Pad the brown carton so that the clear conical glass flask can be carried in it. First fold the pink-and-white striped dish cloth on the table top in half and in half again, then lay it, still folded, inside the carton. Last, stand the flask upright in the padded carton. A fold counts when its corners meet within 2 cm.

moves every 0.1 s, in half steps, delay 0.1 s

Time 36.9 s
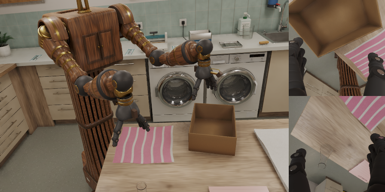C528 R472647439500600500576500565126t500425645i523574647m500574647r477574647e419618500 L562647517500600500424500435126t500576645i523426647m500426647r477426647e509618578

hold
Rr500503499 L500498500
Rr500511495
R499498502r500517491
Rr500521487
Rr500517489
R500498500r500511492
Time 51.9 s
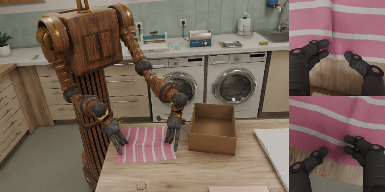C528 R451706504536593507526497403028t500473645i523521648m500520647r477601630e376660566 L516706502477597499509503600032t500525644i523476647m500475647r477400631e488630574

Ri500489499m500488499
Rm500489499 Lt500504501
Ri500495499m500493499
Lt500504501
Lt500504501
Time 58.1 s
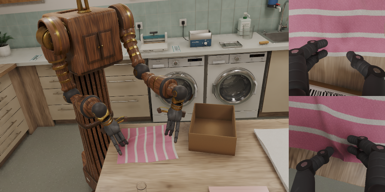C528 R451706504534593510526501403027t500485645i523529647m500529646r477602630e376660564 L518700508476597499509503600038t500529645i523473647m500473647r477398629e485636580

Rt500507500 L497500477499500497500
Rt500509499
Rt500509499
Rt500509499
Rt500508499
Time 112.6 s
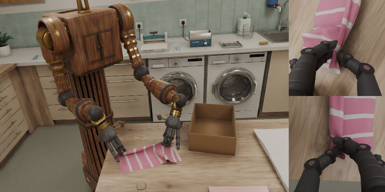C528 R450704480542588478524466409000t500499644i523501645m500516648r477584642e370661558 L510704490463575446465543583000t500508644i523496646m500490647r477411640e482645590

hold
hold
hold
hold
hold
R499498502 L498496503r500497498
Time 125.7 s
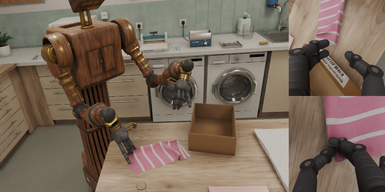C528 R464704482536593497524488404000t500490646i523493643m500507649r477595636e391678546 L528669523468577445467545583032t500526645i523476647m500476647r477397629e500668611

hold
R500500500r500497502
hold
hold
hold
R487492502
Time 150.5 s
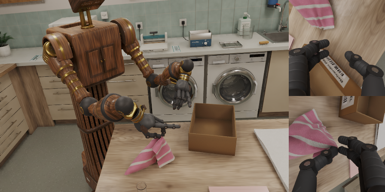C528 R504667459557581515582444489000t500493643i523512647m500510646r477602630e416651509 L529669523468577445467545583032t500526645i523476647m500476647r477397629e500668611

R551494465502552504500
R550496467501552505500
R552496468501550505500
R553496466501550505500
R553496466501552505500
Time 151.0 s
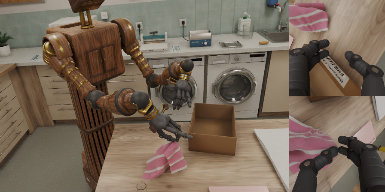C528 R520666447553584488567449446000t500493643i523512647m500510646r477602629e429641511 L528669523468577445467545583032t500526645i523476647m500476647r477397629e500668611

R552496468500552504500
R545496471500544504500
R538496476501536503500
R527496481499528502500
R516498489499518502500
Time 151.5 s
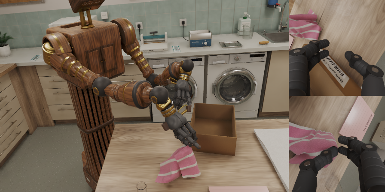C528 R530665440543586471545452424000t500493643i523512647m500510646r477602629e437625510 L529669523468577445467545583032t500526645i523476647m500476647r477397629e500668611

R506498497
hold
hold
hold
R500500500
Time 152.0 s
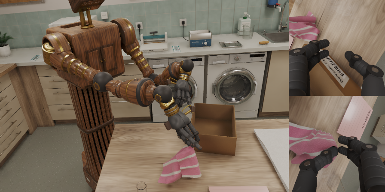C528 R532665439541586469541452422000t500493643i523512647m500510646r477602629e440618509 L528669523468577445467545583032t500526645i523476647m500476647r477397629e500668611

hold
hold
hold
hold
hold
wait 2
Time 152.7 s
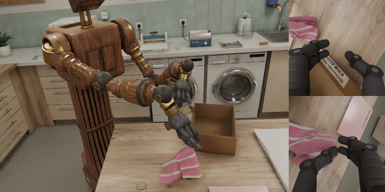C528 R532665439541586469541452422000t500493643i523512647m500510646r477603629e440618509 L529669523468577445467545583032t500526645i523476647m500476647r477397629e500668611

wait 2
R494476503 L500496496499500506500t500506500i500494500m500494500
R487452506502500501500 L502490492496498514500i500493500m500493500
R483434509503500502500 L504484489492496521500t500506500
R482422510503500502500 L506480482491496527500
R479418511503500502500 L506478478490498533500m500499500
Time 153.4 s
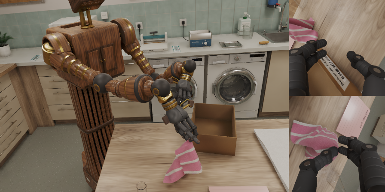C528 R529653440540586470541454422000t500493643i523512647m500510646r477603629e439620509 L529667520459571442460544581043t500531645i523470647m500470647r477397629e504666611

R478418510 L507476476489496538500
R475418511500500500500 L508474475489496538500
R473418514499498497500 L506474474487496539500
R470418515498498496500 L506474474487494539500
R468418516493500496500 L507474476488494540500
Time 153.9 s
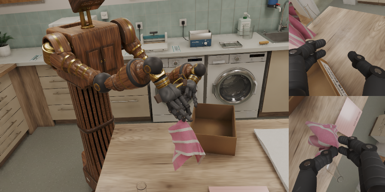C528 R523633443541586471541454422000t500493643i523512647m500510646r477603629e439620509 L530660513441548435445535576045t500532645i523469647m500469647r477397629e509662610

R465418519491500495500 L505474475488496540500
R465420519490500494500 L506474474488496540500
R463420520488498493500 L506474474487496539500
R460420521486498492500 L505476473487494539500
R460420521486500492500 L504476474488494540500
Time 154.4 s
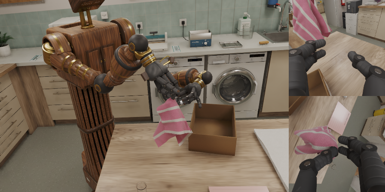C528 R512608449548580462538443428000t500493643i523512647m500510646r477603629e440622512 L532652505431512428430518570045t500532645i523469647m500469647r477397629e511659605

R462420522486500492500 L503476476490496536500
R463420520486498492500 L502480480492496530500
R465428516488500493500 L503486483492496525500
R474444513491500495500 L500490488494498518500
R482462510493500496500 L500492493497498510500
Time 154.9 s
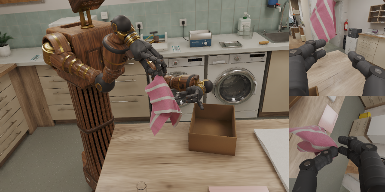C528 R502587454554570453534431436000t500493643i523512647m500510646r477603629e441620512 L533646499434486426425501566045t500532645i523469647m500469647r477397629e509658601

R491480504 L501496498497498505500
L500500500499500502500
R500500500 L500500500
hold
hold
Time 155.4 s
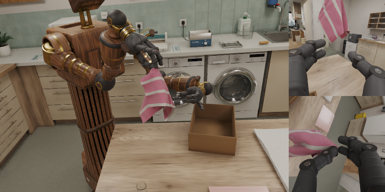C528 R501583454555568451533429437000t500493643i523512647m500510646r477603629e441619512 L534645499435483426425500566045t500532645i523469647m500469647r477397629e509658601

hold
R499498502 L499498502
R499498502 L499498502
R499498502
hold
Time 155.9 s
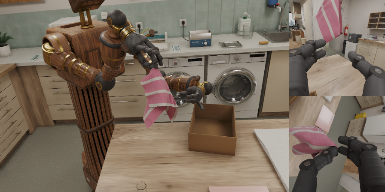C528 R501583454555568451533429437000t500493643i523512647m500510646r477603629e441619512 L533645499435483426425500566045t500532645i523469647m500469647r477397629e509658601

L497498501
hold
hold
hold
hold
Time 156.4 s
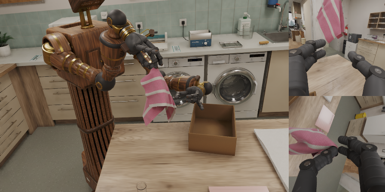C528 R501583455555568451533429437000t500493643i523512647m500510646r477603629e441619512 L533645499435483426425500566045t500532645i523469647m500469647r477397629e509658601

hold
hold
hold
hold
hold
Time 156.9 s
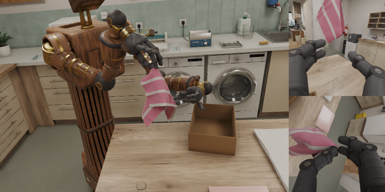C528 R501583455555568451533429437000t500493643i523512647m500510646r477603629e441619512 L533645499435483426425500566045t500532645i523469647m500469647r477397629e509658601

hold
hold
hold
hold
hold
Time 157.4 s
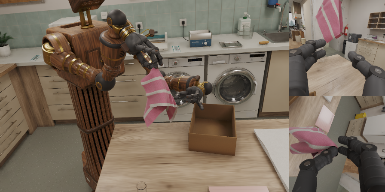C528 R501583455555568451533429437000t500493643i523512647m500510646r477603629e441619512 L533645499435483426425500566045t500532645i523469647m500469647r477397629e509658601

hold
hold
hold
hold
hold
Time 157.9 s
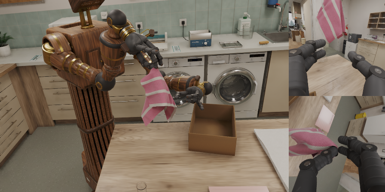C528 R501583455555568451533429437000t500493643i523512647m500510646r477603629e441619512 L533645499435483426425500566045t500532645i523469647m500469647r477397629e509658601

hold
hold
hold
hold
hold
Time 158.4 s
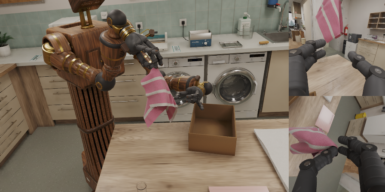C528 R501583455555568451533429437000t500493643i523512647m500510646r477603629e441619512 L533645499435483426425500566045t500532645i523469647m500469647r477397629e509658601

hold
hold
hold
hold
hold
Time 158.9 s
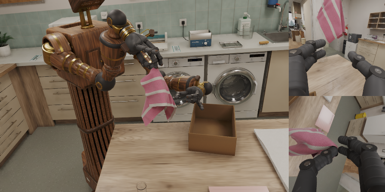C528 R501583455555568451533429437000t500493643i523512647m500510646r477603629e441619512 L533645499435483426425500566045t500532645i523469647m500469647r477397629e509658601

hold
hold
hold
hold
hold
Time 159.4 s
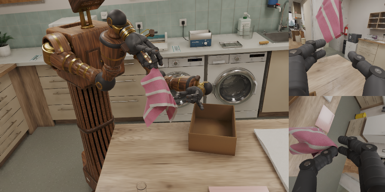C528 R501583455555568451533429437000t500493643i523512647m500510646r477603629e441619512 L533645499435483426425500566045t500532645i523469647m500469647r477397629e509658601

hold
hold
hold
hold
hold
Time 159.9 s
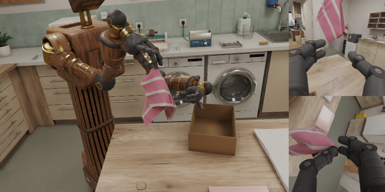C528 R501583455555568451533429437000t500493643i523512647m500510646r477603629e441619512 L533645499435483426425500566045t500532645i523469647m500469647r477397629e509658601

hold
hold
hold
R507482504 L499494495494494503500t500498500i500502500m500502500
R517464507498500499500 L497490485487488506500t500496499i500503499
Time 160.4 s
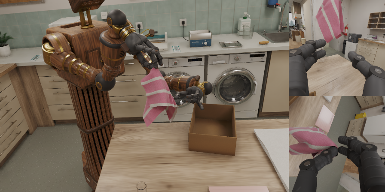C528 R501583455554568452533429437000t500493643i523512647m500510646r477603629e442618512 L533645498436482425424500565045t500532645i523469647m500469647r477397629e508659601

R521456508 L495484476482484510500t500486497i500511498m500510498r500504503
R523456509498500499500 L492478470477478512500t500496499i500503499m500503499r500500501
R523454509497500498500 L491474464471474513500t500486496i500511497m500511497r500503503
R521454508 L491472460468470516500t500503501i500498501m500498501r500498499
R521456508497500498500 L490472457467470517500
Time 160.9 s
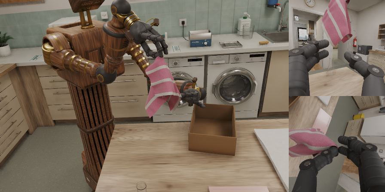C528 R507571457555567450532428439000t500493643i523512647m500510646r477603629e445606512 L532639490454459421413504549026t500522643i523479645m500478645r477399631e499664598

R521456508 L490474457469472517500
R522456506 L494476464473474514500t500504501m500498501
R522456506498498499500 L494480471478478513500
R520460509497498498500 L493486480485484510500
R516468509 L495490488490490506500
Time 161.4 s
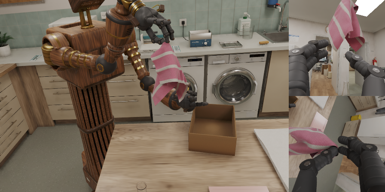C528 R513560458556566449532427440000t500493643i523512647m500510646r477603629e446596512 L531632481479436426404501527035t500527645i523474647m500474647r477397629e490664591

R509482505 L499494495
hold
hold
R498500499
hold
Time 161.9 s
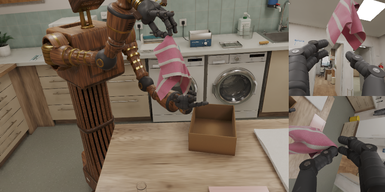C528 R515556459556565449532426441000t500493643i523512647m500510646r477603629e447592513 L531631479483432428403500523036t500527645i523474647m500474647r477397629e488663589

hold
hold
hold
hold
hold
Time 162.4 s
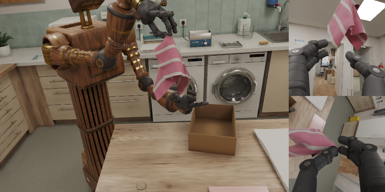C528 R515556459556565449532426441000t500493643i523512647m500510646r477603629e447592513 L530631479483432428403500523036t500527645i523474647m500474647r477397629e488663589

hold
hold
hold
hold
hold
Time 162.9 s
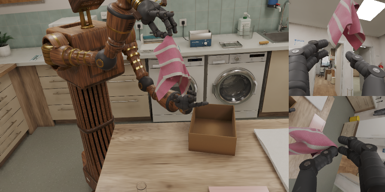C528 R515556459556565449532426441000t500493643i523512647m500510646r477603629e447592513 L530631479483432428403500523036t500527645i523474647m500474647r477397629e488663589

hold
hold
hold
hold
hold
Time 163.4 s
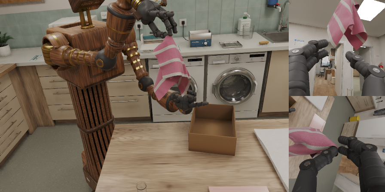C528 R515556459556565449532426441000t500493643i523512647m500510646r477603629e447592513 L530631479483432428403500523036t500527645i523474647m500474647r477397629e488663589

hold
hold
hold
hold
hold
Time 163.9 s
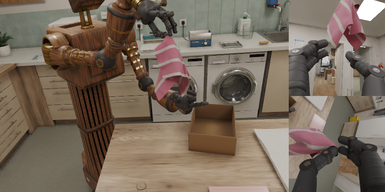C528 R515556459556565449532426441000t500493643i523512647m500510646r477603629e447592513 L530631479483432428403500523036t500527645i523474647m500474647r477397629e488663589

hold
hold
hold
hold
hold
hold
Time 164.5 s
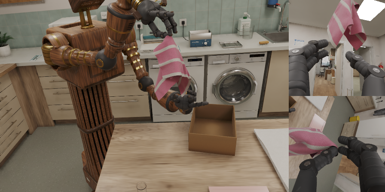C528 R515556459556565449532426441000t500493643i523512647m500510646r477603629e447592513 L530631479483432428403500523036t500527645i523474647m500474647r477397629e488663589

hold
L499488490
L499478478498500499500
L500474472
L500474472
L500474472
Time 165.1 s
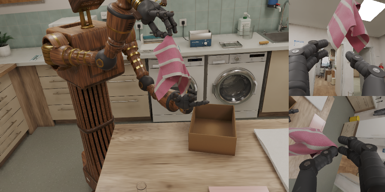C528 R515556459556565449532426441000t500493643i523512647m500510646r477603629e447592513 L530627474483432429403500523036t500527645i523474647m500474647r477397629e490659584

L500474472
L498476476
L498482480
L500488488
hold
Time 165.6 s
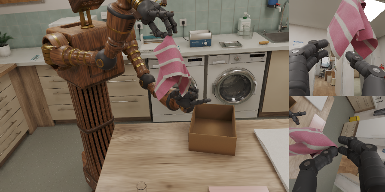C528 R515556459556565449532426441000t500493643i523512647m500510646r477603629e447592513 L530621467483432429403500523036t500527645i523474647m500474647r477397629e491654579

hold
hold
hold
hold
hold
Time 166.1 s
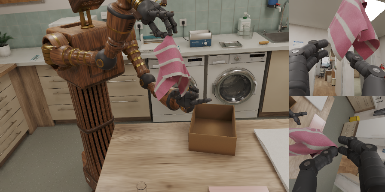C528 R515556459556565449532426441000t500493643i523512647m500510646r477603629e447592513 L530621467483432429403500523036t500527645i523474647m500474647r477397629e491654579

hold
hold
hold
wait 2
Lt500494500i500501500m500507500r500499499
Lt500482499m500512499
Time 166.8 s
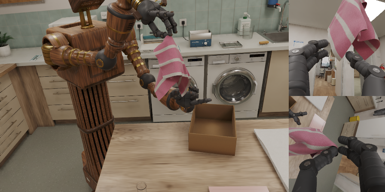C528 R515556459556565449532426441000t500493643i523512647m500510646r477603629e447592513 L530621467483432429403500523036t500527645i523474647m500474647r477397629e491654579

Lt500482499m500512499
Lt500482498m500513498
Lm500513497
Lm500511497
hold
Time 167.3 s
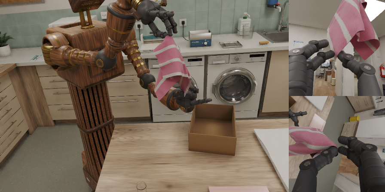C528 R515556459556565449532426441000t500493643i523512647m500510646r477603629e447592513 L530621467483432429403500523000t500507644i523475647m500490645r477397628e491654579

hold
hold
hold
hold
hold
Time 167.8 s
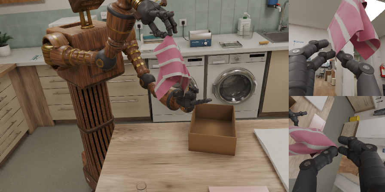C528 R515556459556565449532426441000t500493643i523512647m500510646r477603629e447592513 L530621467483432429403500523000t500508644i523475647m500491645r477397628e491654579

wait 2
R484512495501500498500 L496494507504498493500
R467528492 L495488513512498484500
R456540488500498496500 L493484519518498473500
R450546487502496497500 L489478526521498464500
R447550487502496497500 L487476530524496459500
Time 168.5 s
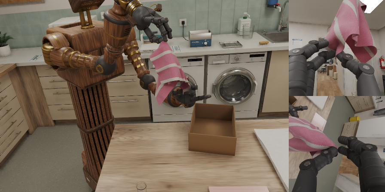C528 R509561457558564449530425441000t500493643i523512647m500510646r477603629e445601511 L529619470476440423403510522000t500508644i523475647m500491645r477397628e491657583

R448554490502496497500 L486474531528496456500
R451558492502496497500 L484472530529496455500
R454560496502496497500 L484472530527496453500
R457562498 L486472531527496453500
R461564503504496498500 L484472530529496455500
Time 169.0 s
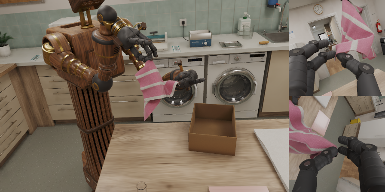C528 R495577455562562453530425441000t500493643i523512647m500510646r477603629e438620507 L525613478462476411414544525000t500508644i523475647m500491645r477397628e496660590

R465566507504496498500 L484474530529496455500
R467566508503496499500 L484474528529496455500
R472568512504496500500 L484472528529496455500
R474568513505496499500 L483472529529496455500
R474568513505496499500 L483472529529496455500
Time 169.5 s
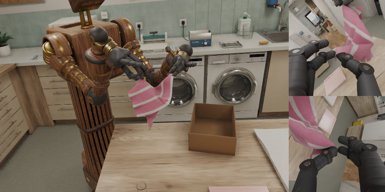C528 R486596457565562457531426440000t500493643i523512647m500510646r477603629e428638509 L521606486465518408438569537000t500508644i523475647m500491645r477397628e501655587

R475568515504496500500 L484472528528496456500
R476568514504496500500 L483476525525496461500
R478562513504496500500 L485480521522496467500
R484548511 L489484514517498475500
R489532507502498501500 L494490510511500486500
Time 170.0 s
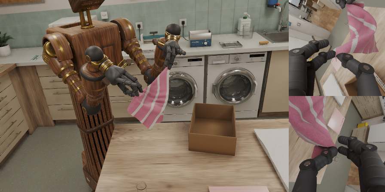C528 R480615461567564462532428438000t500493643i523512647m500510646r477603629e417654514 L517601493482550415464577553000t500508644i523475647m500491645r477397628e498645574

R495516504 L499496506505500491500
R501504503502500501500
hold
R500498500
hold
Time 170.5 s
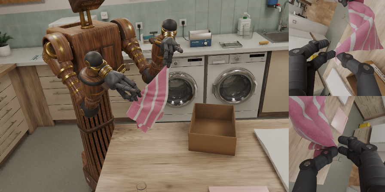C528 R478619462567564463533430437000t500493643i523512647m500510646r477603629e414657515 L517599495487556418470577557000t500508644i523475647m500491645r477397628e496643571

hold
hold
L498500499
hold
hold
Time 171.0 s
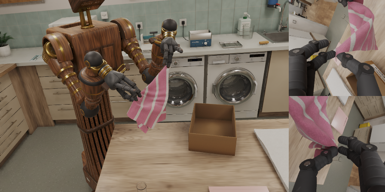C528 R478619462567564463533430437000t500493643i523512647m500510646r477603629e414657515 L517600494487556418470577557000t500508644i523475647m500491645r477397628e496643571

L500498500
hold
hold
hold
hold
